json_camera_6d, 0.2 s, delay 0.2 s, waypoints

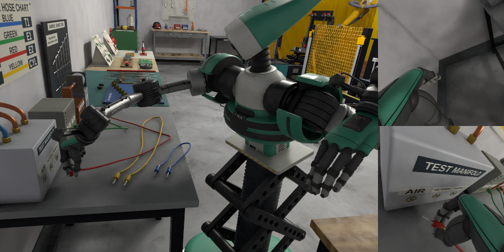R -366 140 875, -8 94 33, -80 -25 54, 10, tips 15 32 124, 23 57 126, 6 58 125, -10 42 56, -22 42 51. L 282 102 556, -5 93 38, 85 -16 51, 96, tips 15 12 123, 21 -106 124, 4 -106 125, -13 -107 122, -28 -104 102. Base. Camera 520, 5 -93 -38
{"right": {"position": [-0.366, 0.140, 0.875], "rotation": [-0.589, 0.224, -0.777, -0.805, -0.253, 0.537], "gripper": 0.010, "thumb": [0.015, 0.032, 0.124], "index": [0.023, 0.057, 0.126], "middle": [0.006, 0.058, 0.125], "ring": [-0.010, 0.042, 0.056], "little": [-0.022, 0.042, 0.051]}, "left": {"position": [0.282, 0.102, 0.556], "rotation": [-0.528, -0.345, 0.776, 0.848, -0.157, 0.506], "gripper": 0.096, "thumb": [0.015, 0.012, 0.123], "index": [0.021, -0.106, 0.124], "middle": [0.004, -0.106, 0.125], "ring": [-0.013, -0.107, 0.122], "little": [-0.028, -0.104, 0.102]}, "base": [0.000, 0.000, 0.000]}

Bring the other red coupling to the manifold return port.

{"right": {"position": [-0.358, 0.127, 0.879], "rotation": [-0.740, 0.136, -0.659, -0.672, -0.204, 0.712], "gripper": 0.000, "thumb": [0.017, 0.051, 0.118], "index": [0.021, 0.047, 0.121], "middle": [0.005, 0.049, 0.121], "ring": [-0.010, 0.041, 0.057], "little": [-0.021, 0.041, 0.051]}, "left": {"position": [0.282, 0.101, 0.556], "rotation": [-0.528, -0.345, 0.776, 0.848, -0.157, 0.506], "gripper": 0.096, "thumb": [0.015, 0.012, 0.123], "index": [0.021, -0.106, 0.124], "middle": [0.004, -0.106, 0.125], "ring": [-0.013, -0.107, 0.122], "little": [-0.028, -0.104, 0.102]}, "base": [0.000, 0.000, 0.000]}
